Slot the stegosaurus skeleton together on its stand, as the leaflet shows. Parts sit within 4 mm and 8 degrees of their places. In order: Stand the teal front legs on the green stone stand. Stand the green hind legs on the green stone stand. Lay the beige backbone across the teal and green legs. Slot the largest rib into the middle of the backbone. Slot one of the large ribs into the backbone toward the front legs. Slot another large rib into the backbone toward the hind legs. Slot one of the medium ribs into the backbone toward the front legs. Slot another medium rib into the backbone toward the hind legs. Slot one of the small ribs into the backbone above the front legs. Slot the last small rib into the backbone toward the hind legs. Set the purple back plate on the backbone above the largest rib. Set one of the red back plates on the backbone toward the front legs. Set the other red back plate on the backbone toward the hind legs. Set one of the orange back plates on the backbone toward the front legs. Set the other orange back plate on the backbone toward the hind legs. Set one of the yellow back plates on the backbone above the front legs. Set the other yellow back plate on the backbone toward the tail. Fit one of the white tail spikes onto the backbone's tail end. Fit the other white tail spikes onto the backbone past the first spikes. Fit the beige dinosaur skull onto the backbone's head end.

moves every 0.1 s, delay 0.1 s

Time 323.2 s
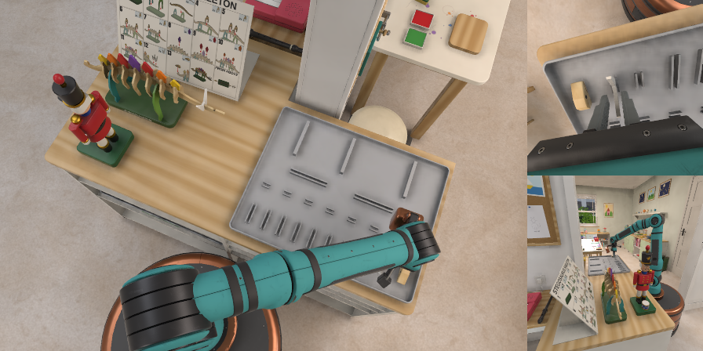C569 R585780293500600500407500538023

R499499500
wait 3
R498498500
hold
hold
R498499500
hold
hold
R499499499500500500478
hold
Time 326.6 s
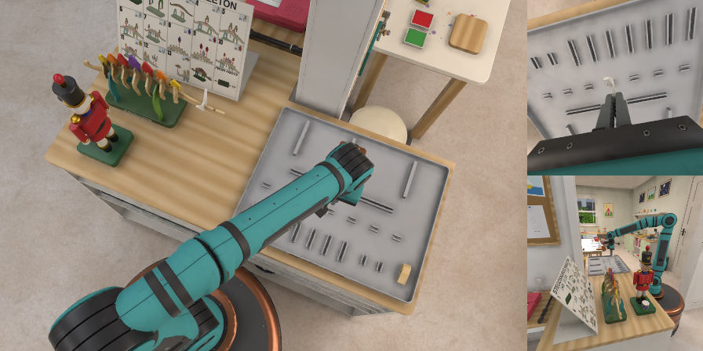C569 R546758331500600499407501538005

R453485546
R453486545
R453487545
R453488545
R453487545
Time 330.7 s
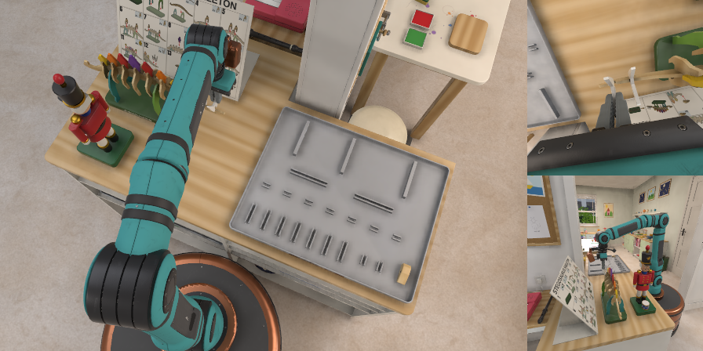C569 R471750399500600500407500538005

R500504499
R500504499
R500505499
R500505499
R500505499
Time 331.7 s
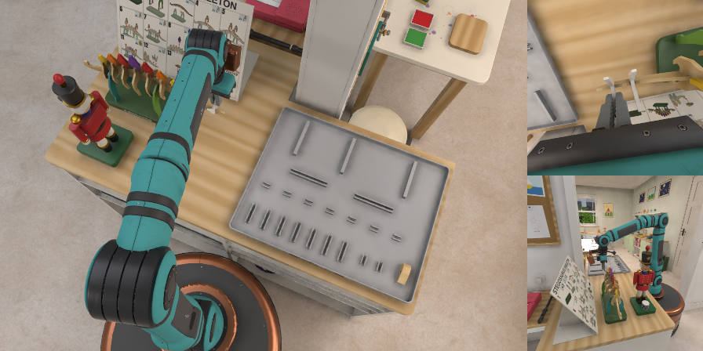C569 R471754399500600500407500538005

R500502499
R500502499
hold
hold
hold
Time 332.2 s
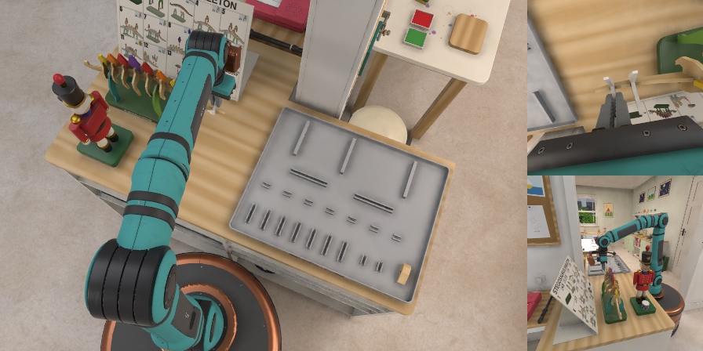C569 R471756399500600500407500538005

hold
R500499498
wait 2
R500499499501500500515
R500499499500500500510
R500498499
R500498499500500500500
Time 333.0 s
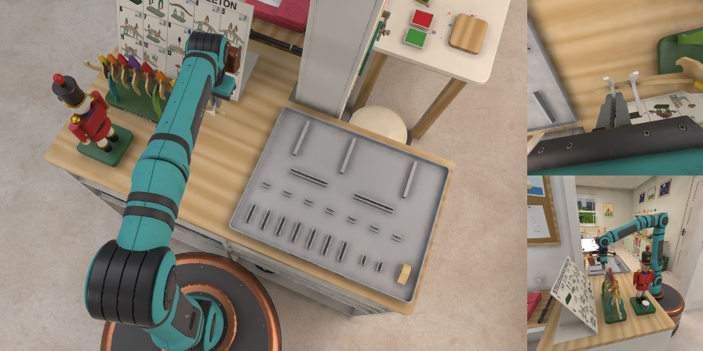C569 R471756399500600500407500538005

hold
hold
hold
hold
R500492499
R501483499
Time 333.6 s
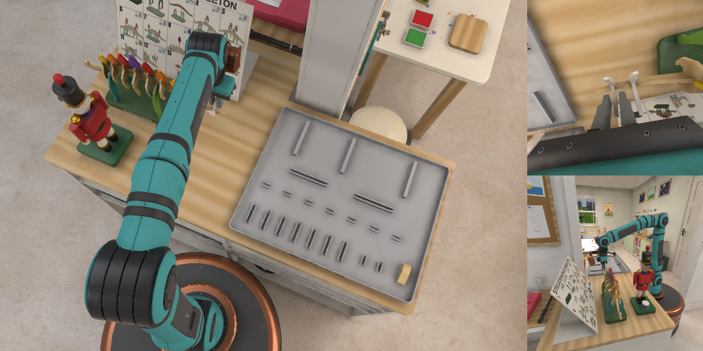C569 R470755399500600500407500538015

R502471498
R504464496500500500506
R513466487
R523473478
R535483467
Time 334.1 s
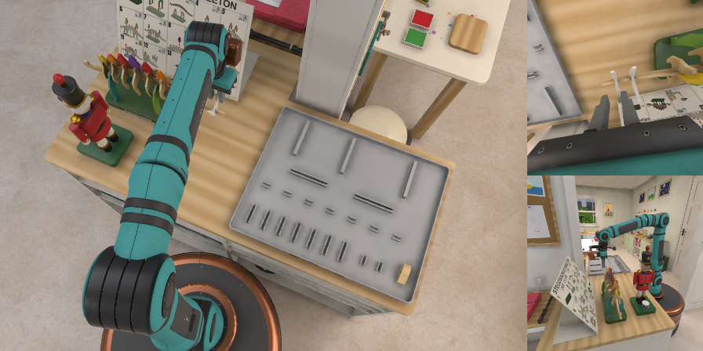C569 R473745397500600500407500538021

R543492459500500500503
R547497455
R548498454
R548500453
R548502453500500499503
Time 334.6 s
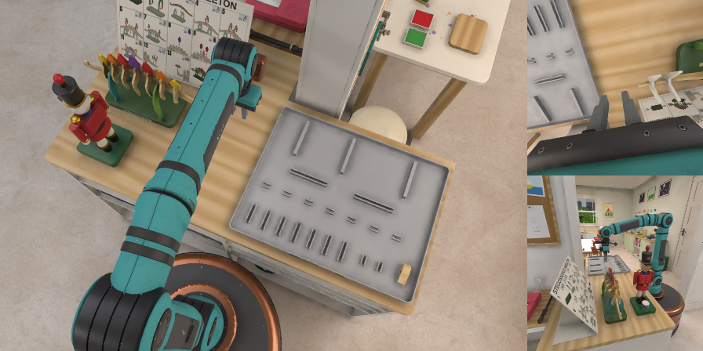C569 R489742382499600500407499538024

R548505453
R548507454
R549508455
R549508455
R550509454
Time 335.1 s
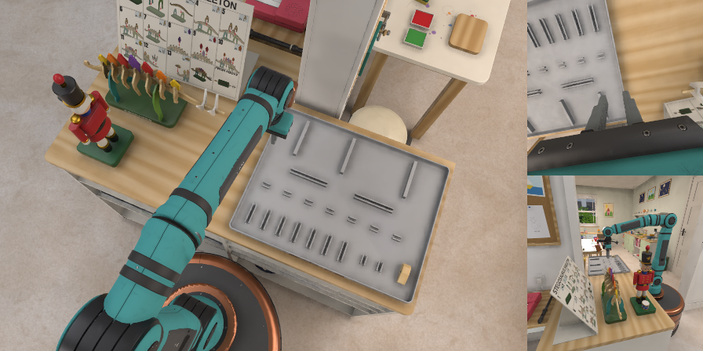C569 R508745365500600501407499538027

R550510454500500500505
R550511454
R551511454
R551509455
R551509455
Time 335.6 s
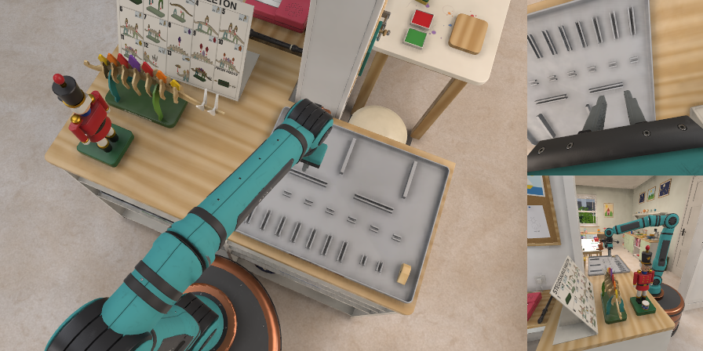C569 R527749348499600501407498538032

R549509455
R548510454499500499503
R549510453
R550509453
R551509454499499499497
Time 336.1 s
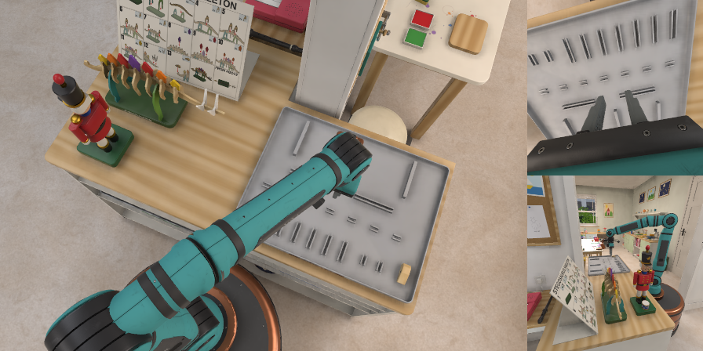C569 R547753331499600501407499538035

R551508455
R550508455
R549507456
R549508456
R548508456
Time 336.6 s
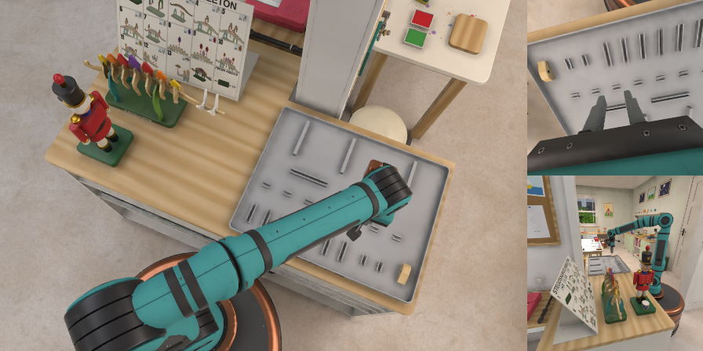C569 R566756314499600501407499537032

R548508456499500499505
R547509456
R548509455500500499497
R549509456
R547511457
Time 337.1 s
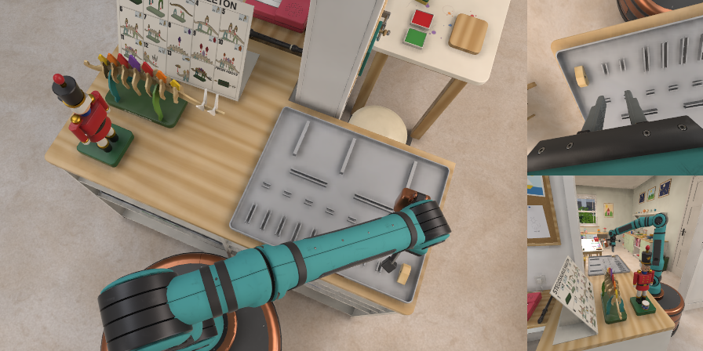C569 R585760298499600501407499537034

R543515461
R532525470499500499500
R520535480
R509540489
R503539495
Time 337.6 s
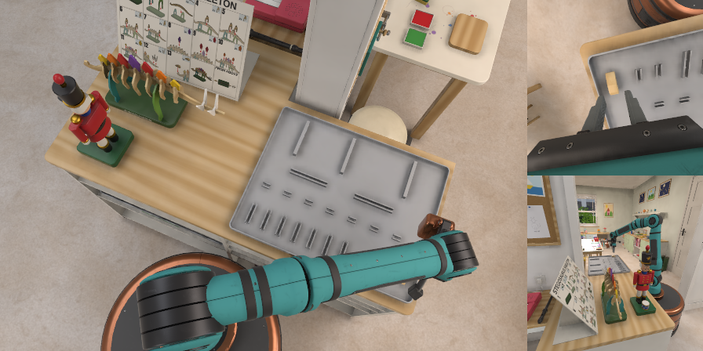C569 R599769286500600501407499537034

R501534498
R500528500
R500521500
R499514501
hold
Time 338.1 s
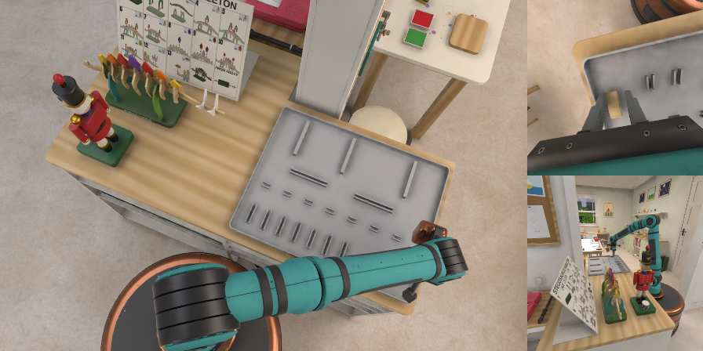C569 R599781285500600500407500537034

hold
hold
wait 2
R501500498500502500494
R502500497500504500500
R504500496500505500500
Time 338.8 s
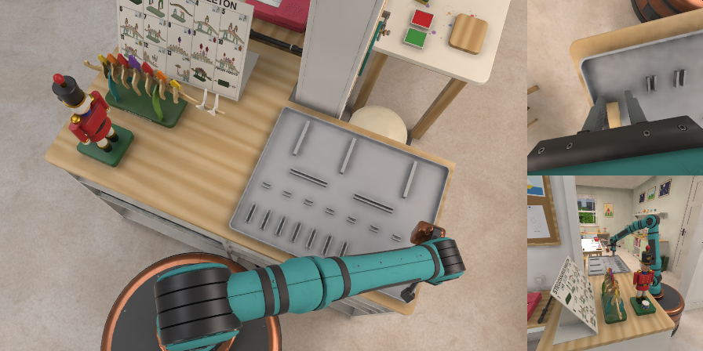C569 R599782285500600500407500538032

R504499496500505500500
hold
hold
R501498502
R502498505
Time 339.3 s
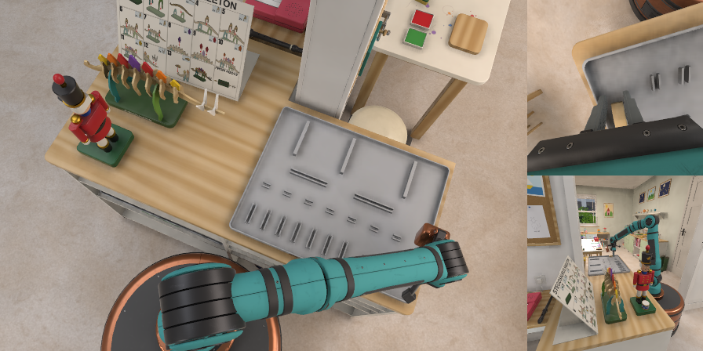C569 R601783284500600500409500543029

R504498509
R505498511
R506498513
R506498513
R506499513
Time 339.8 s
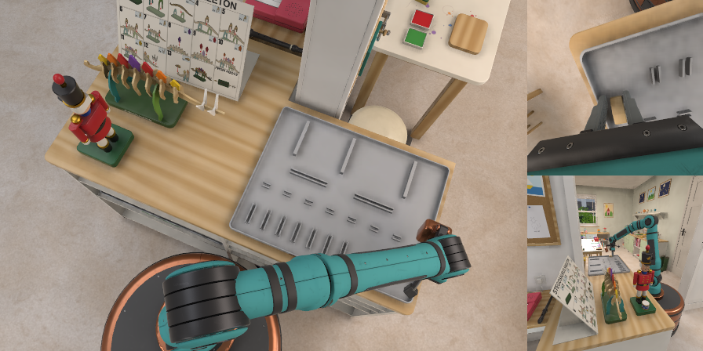C569 R603783287500600500410500543029

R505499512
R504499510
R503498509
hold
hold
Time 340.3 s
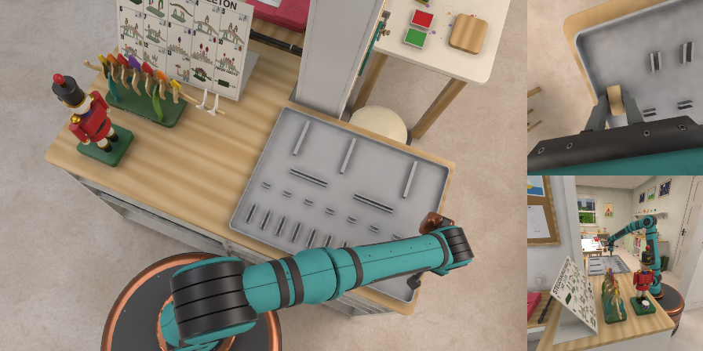C569 R605783292500600500410500543029

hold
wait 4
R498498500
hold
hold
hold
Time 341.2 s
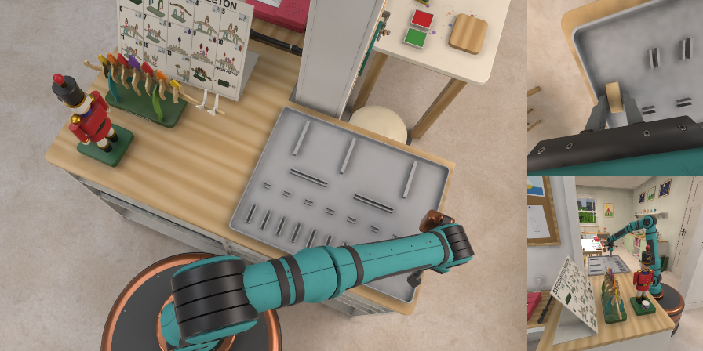C569 R605782293500600500410500543029

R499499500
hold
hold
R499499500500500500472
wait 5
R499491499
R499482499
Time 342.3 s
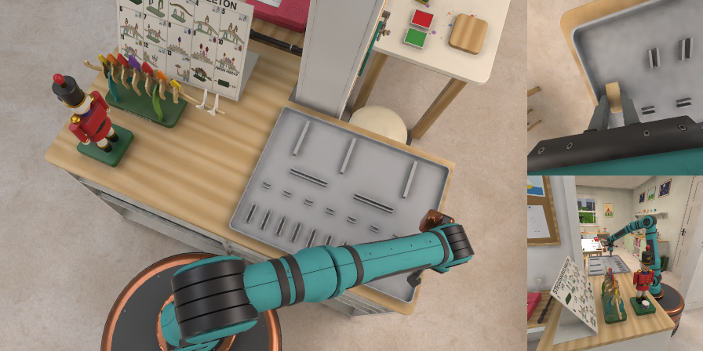C569 R605782293500600500410500543022

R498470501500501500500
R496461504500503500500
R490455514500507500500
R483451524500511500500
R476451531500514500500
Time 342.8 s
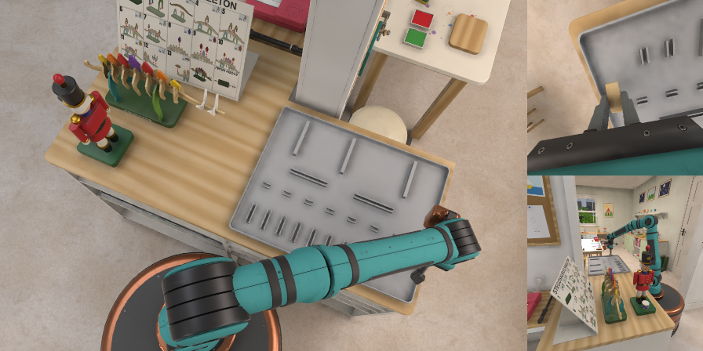C569 R604772294500600500411500545022

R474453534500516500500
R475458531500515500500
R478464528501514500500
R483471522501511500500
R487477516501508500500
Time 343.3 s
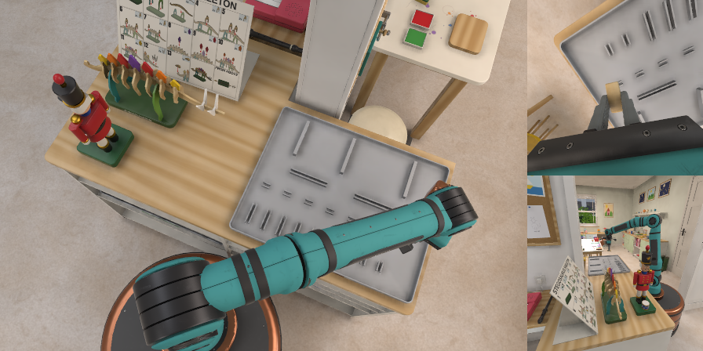C569 R595756306500600500421500561022

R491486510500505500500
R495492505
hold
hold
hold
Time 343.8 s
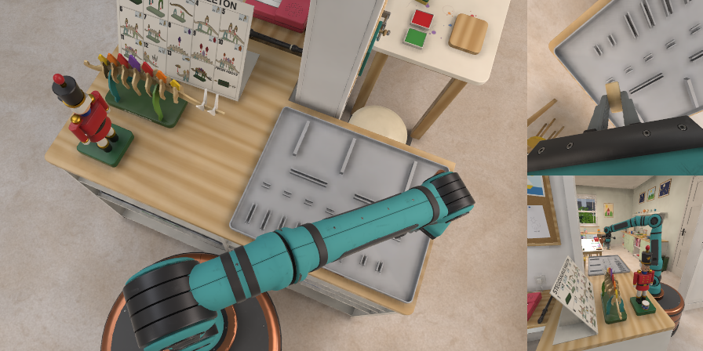C569 R592750310500600500426500567022

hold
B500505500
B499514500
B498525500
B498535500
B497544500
